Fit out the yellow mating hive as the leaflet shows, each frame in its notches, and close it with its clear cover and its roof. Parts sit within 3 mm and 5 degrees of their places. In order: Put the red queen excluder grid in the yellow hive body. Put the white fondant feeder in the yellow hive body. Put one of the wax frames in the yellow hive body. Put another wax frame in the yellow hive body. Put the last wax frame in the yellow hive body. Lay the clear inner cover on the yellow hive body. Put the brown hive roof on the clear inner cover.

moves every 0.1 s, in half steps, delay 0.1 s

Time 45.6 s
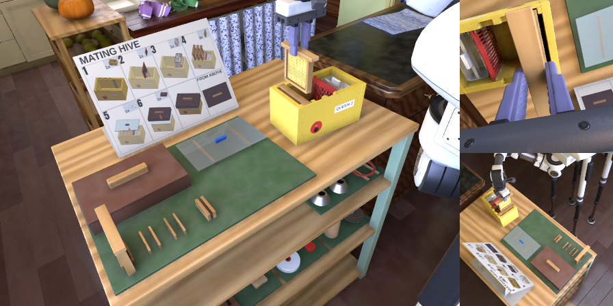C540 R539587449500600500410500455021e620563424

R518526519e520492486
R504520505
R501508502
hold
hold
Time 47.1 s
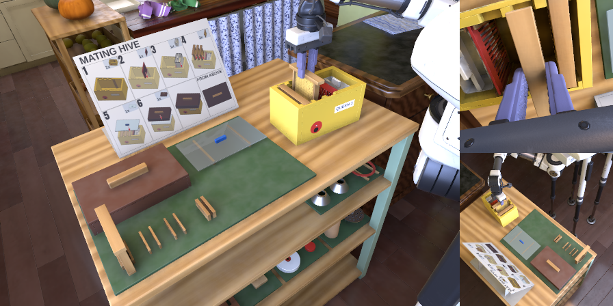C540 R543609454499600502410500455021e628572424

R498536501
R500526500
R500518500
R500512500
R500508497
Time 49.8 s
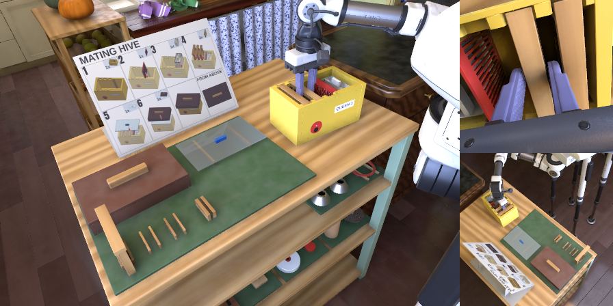C540 R543620453500600500410500456027e628577425

R485462484500500500509
R457468460
R434478438500498500500
R422488427
R420490424500498500500
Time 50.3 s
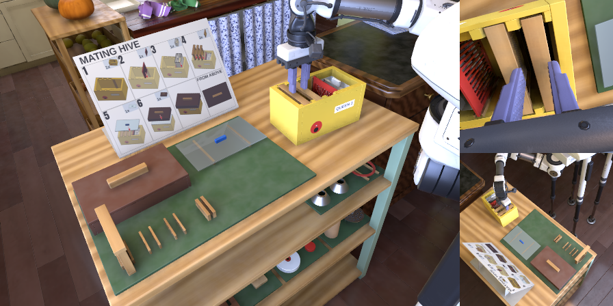C540 R533613444500600500411500455035e619571428

R421492422500498500500
R421494422500496500500
R420496421
R420498421498498501500e418476507
R418500422498496501500e414476503
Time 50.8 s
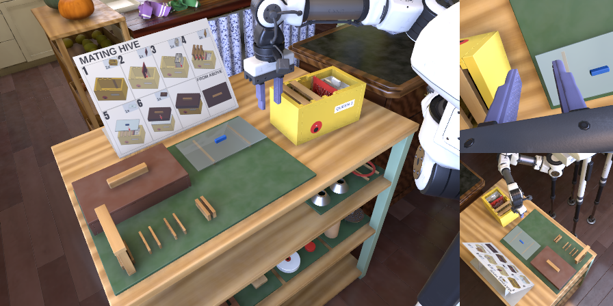C540 R512611423500600500412500453036e598565431

R420498424e408482501
R418496422500496500500e400510507
R418498422e394518504
R418500422498496501500
R420498424
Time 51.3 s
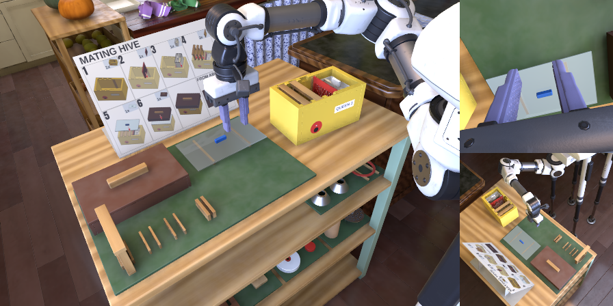C540 R490611402500600500413500451036e571564431

R421496422500496500500
R420496421
R421498422501496502500
R421498422
R420498424498498501500
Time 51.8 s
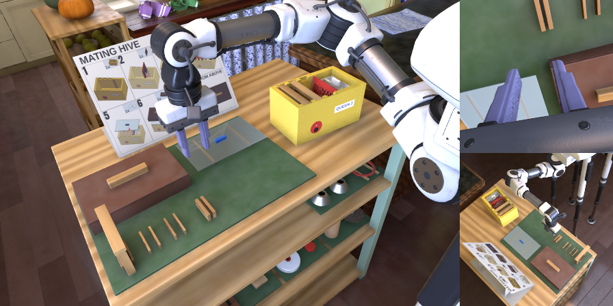C540 R468610381501600500415501448036e545562421

R418498422498496501500
R420500424
R420502424
R420506424501498502500
R424510425
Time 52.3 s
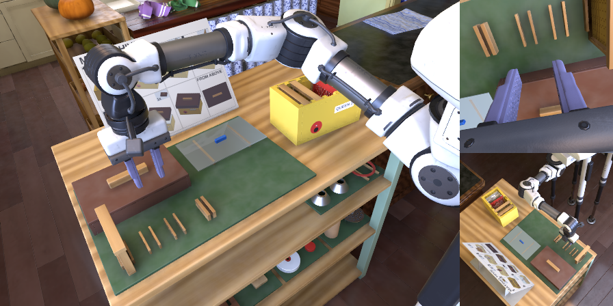C540 R447610361501600500416500446036e522564404

R427516430498498501500
R440524443498498501500
R462534466
R484532487
R495518497
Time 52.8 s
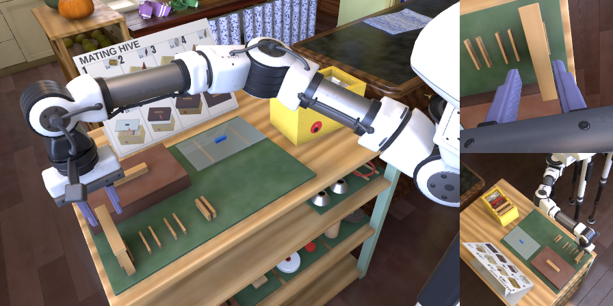C540 R432616346501600500416501445036e510569390

hold
R500500500
hold
R501506502
R500520500
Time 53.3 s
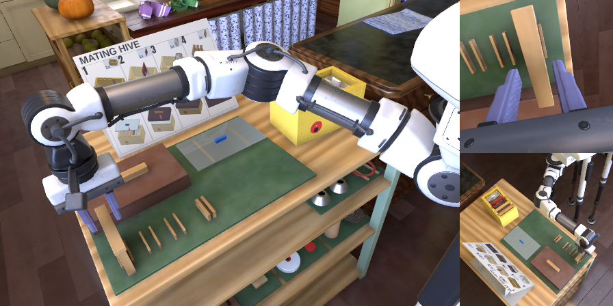C540 R431617346500600500416500445036e510570390

R500530500
R500528500
R500520500
R500510500
hold
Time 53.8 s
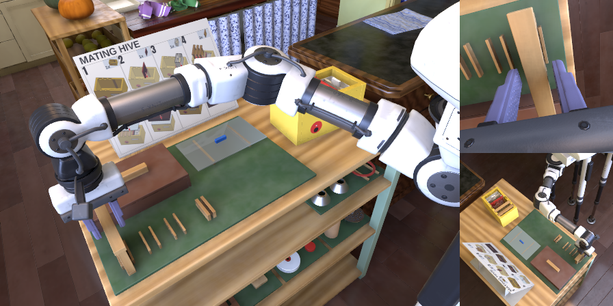C540 R432623346500600500416500445036e509572392

R500500503500500500464
hold
R500500500
hold
hold
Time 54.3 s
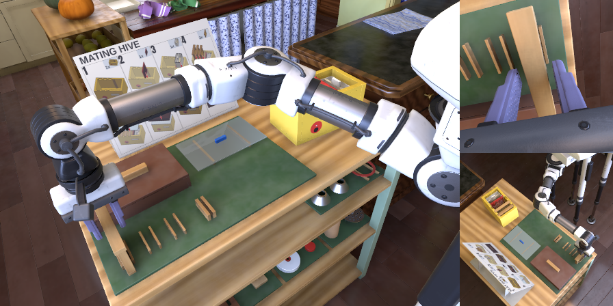C540 R432623346500600500416500445026e509572392

hold
R500498500
R500480500
R500458500
R500444500
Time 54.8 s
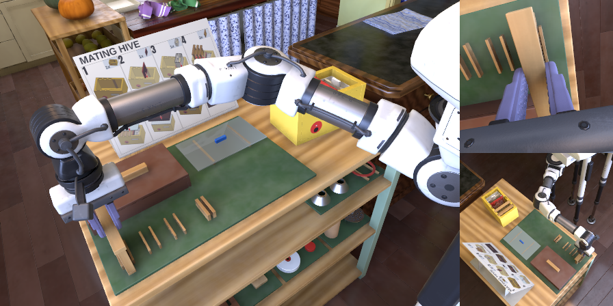C540 R431621346500600500416500445021e510570391

R500442500
R500460500
hold
R500500500
R500500500
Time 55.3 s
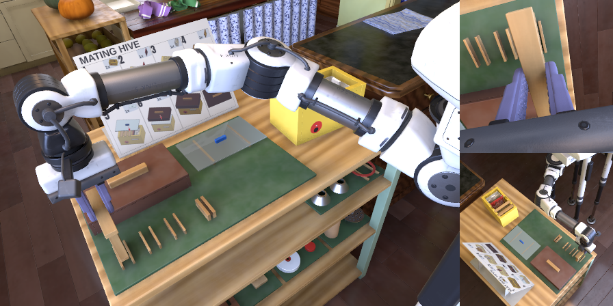C540 R432611346500600500416500445021e510567389

R501498502
R512484511
R527468527
R549460548e546468550
R570464564500502500500
R582470575
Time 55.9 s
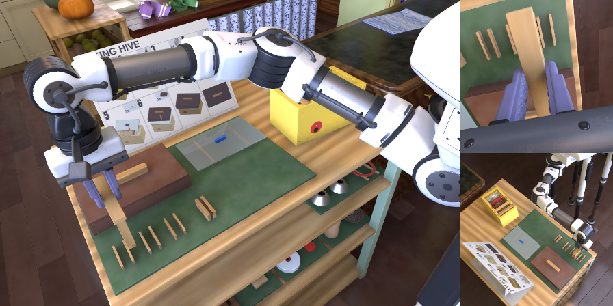C540 R439605354499600500416500445021e519561399

R584474578499502498500
R584478578500502497500
R583482579500504497500
R583484579
R584486578499502498500
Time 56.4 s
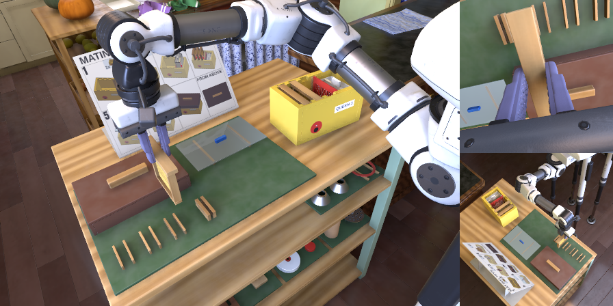C540 R461599374500600500415500447021e542558417

R584488578499502498500
R586488580500504497500
R586486580e599498533
R586484580500504500500
R584484578
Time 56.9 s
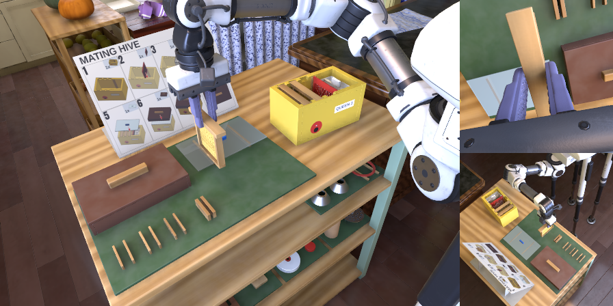C540 R484595395500600500414500449021e569558428

R584486578499502498500
R584486578500504497500
R586486580
R584486578
R583488577500502500500
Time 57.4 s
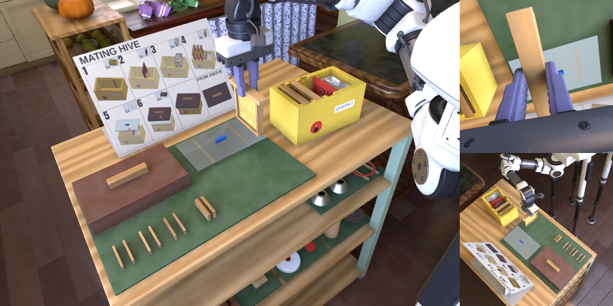C540 R507591416500600500412500452021e593563431

R582488575500504500500e585502487
R583486577e587482473
R583484577502502499500e577488474
R584486578502502499500e564506481
R583492579500504497500e564496474
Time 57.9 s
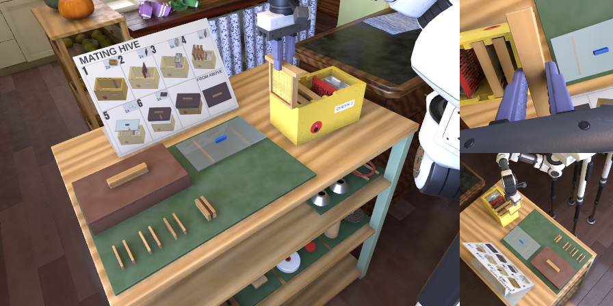C540 R529588436500600500411500454021e614563426

R583494579e558490470
R579500575e551502477
R575508570e543518486
R552520551500502500500e533510486
R527530527e525494483
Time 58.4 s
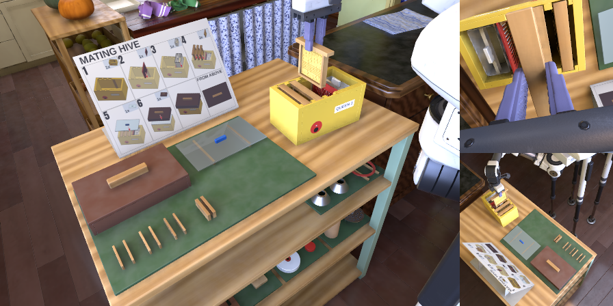C540 R550588456501600500411500455021e627564421

R509524508e515492487
Re506494495
hold
hold
R498506501
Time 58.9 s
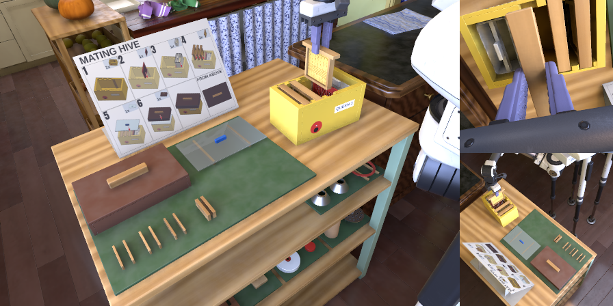C540 R552592457501600500410501456021e628562419

R498514501
R498524501
R500530500
R502540499501500502500
R502550499
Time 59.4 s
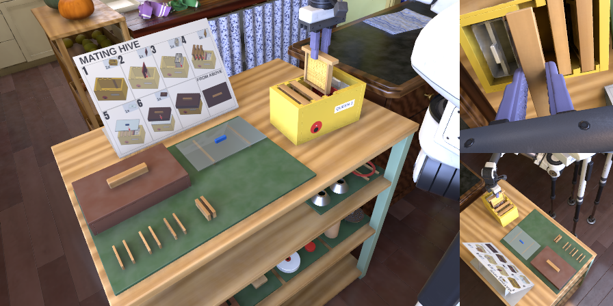C540 R552597458501600500410501456021e630566420

R500556500504500502500
R498554501
R498550501504500502500
R498544501
R500534500
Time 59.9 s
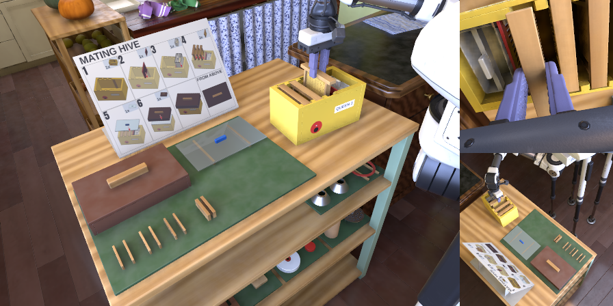C540 R552612458499600503410501456021e633573421

R500526500501500502500
R500520500
R500512500
R502508499
R502506496
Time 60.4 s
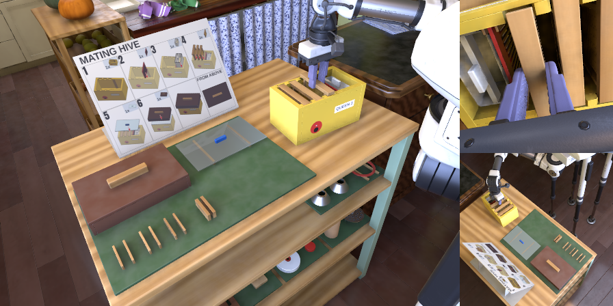C540 R552617458499600504410500456021e635576421

R500504497499500498500
R500506500496500498500
R500508500496500498500
R500508500496500498500
R498508501
